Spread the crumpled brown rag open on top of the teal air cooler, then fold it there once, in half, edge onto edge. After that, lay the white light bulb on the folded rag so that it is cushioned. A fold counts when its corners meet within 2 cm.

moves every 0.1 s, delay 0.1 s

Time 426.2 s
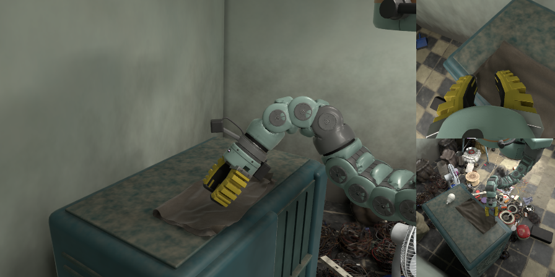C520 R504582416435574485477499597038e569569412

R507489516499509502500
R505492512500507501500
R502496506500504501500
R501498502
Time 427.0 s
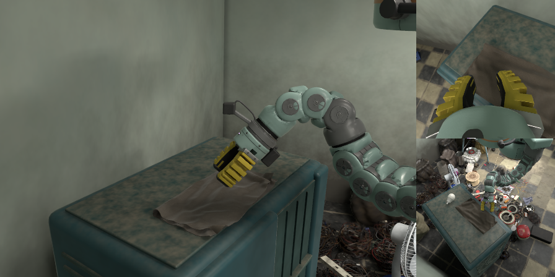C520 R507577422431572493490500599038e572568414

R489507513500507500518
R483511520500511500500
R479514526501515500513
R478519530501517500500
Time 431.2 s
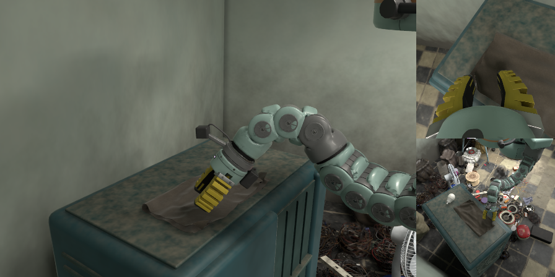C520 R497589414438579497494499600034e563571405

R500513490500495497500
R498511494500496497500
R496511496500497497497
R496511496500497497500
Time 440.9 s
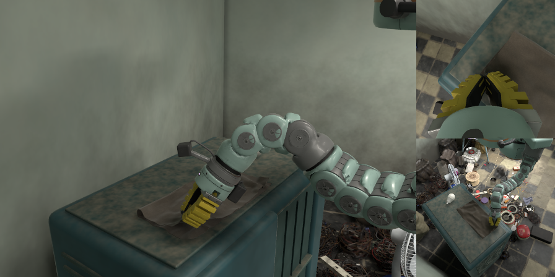C520 R491592406442581491485500599001e556569400

hold
hold
hold
hold
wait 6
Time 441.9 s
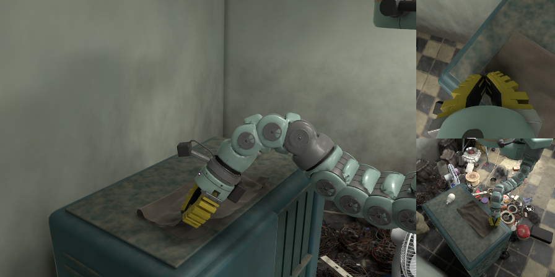C520 R491592406442581491485500599001e556569400

hold
hold
hold
hold
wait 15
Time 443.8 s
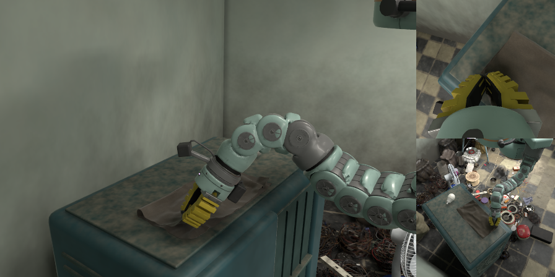C520 R491592406442581491485500599001e556569400

hold
R500504500500500499500
R500508500
R500509500501500499500
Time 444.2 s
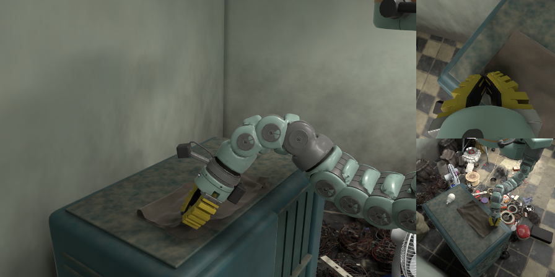C520 R491593406443581491485500599001e556570400

R501509501501500499526
hold
R500502501
hold
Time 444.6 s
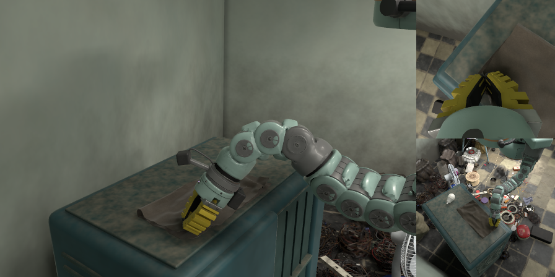C520 R491596406443582491484500599001e556571399

R500500500
hold
hold
hold
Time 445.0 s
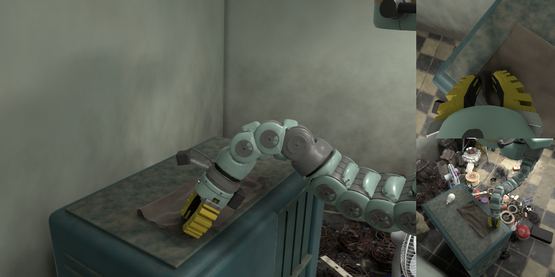C520 R491596406443582491484500599027e556571399

R500499500
R502493502500501502500
R504486504499503504500
R505483505499504505500
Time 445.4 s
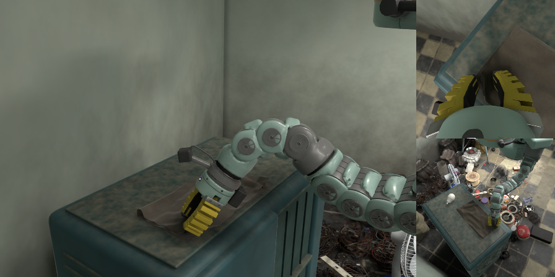C520 R492593407441580492487500599027e558571400

R506484506499504504504
R509486512499506504500
R513488518500508504513
R518490527500511503500
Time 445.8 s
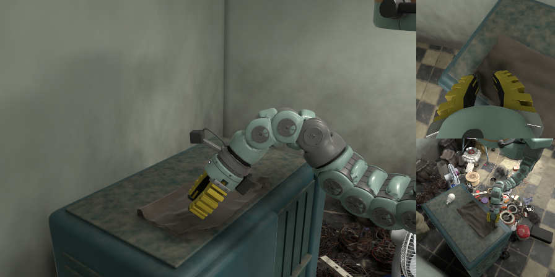C520 R496587412435576498496500600027e563571404

R522490534500515503521
R523490537500516503500
R523492536500515502508e513503509
R521494534500515502500e506506503
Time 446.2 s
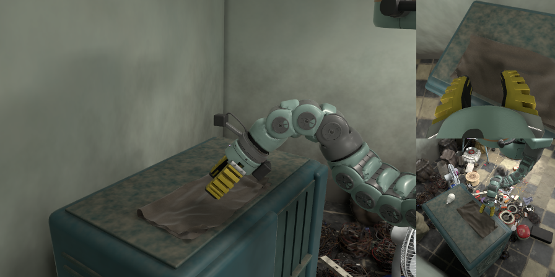C520 R505583425433574511516500599053e569571409

R520496532500515501500e504504501
R520500530499514500500e503503501
R518501529499514499500e502501501
R518502529500514498500e501500501
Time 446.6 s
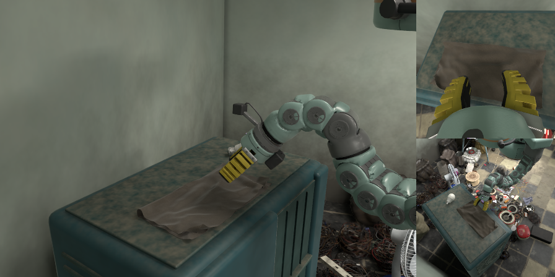C520 R514582439436573525537501593053e572572410

R518501528500514499500e500500502
R515501523500512499500e500500502
R511501517500509499500e499499501
R506501510500505499500
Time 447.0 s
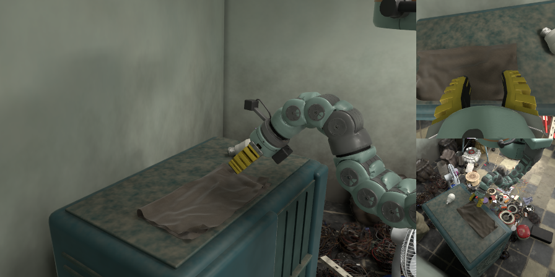C520 R521582449443574536554500584053e572572411

R502501503
hold
hold
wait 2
R505508501499501499500
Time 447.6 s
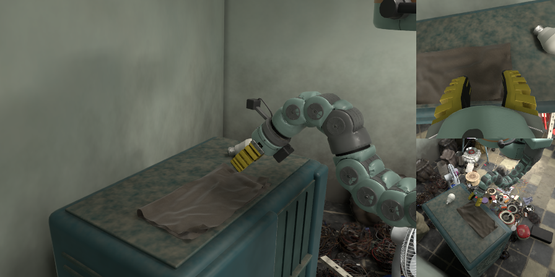C520 R522583451445575537556500583053e572572411

R510516502497502498500e502508496
R513521503496502497500e501509494
R512521502496501497500e502509494
R508518502e502508496
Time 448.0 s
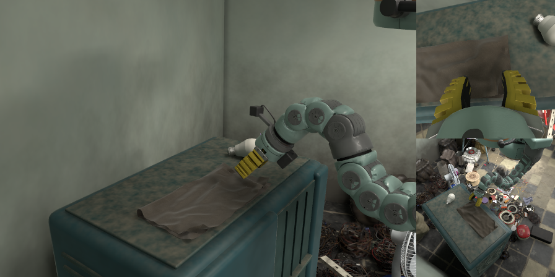C520 R525588452447577536558501582053e573575409

R504514501499501498500e500506496
R501511500499501498500e498504496
R500511499499500499500e498504496
R500512500499500499500e498504496
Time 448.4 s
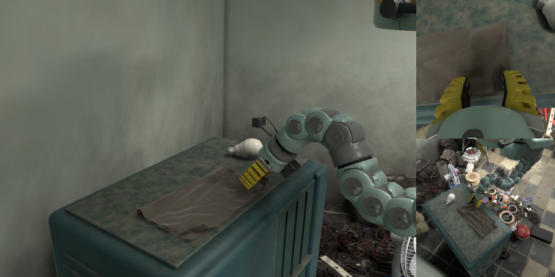C520 R527595452450580534558502581053e573578407

R499511499499500499500
R500507499
R501503500500500499500
hold
